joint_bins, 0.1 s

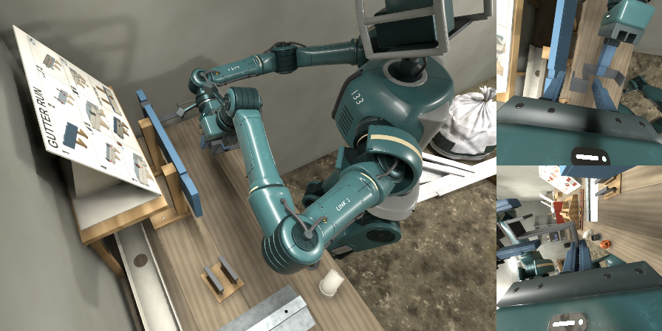R joints 74 -1 -68 53 -51 83 -2, 438 160 279, -58 71 -39, 41 -16 -90, 4. L joints 119 62 -96 121 -85 79 12, 442 212 358, 41 -16 -90, -70 -68 -20, 52. Torso joints 416. Base. Camera 202 747 1043, 16 -57 -80, -96 -28 0

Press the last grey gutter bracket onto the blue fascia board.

128 128 128 128 128 128 128 0 127 128 128 127 127 128 127 28 128 128 128 128
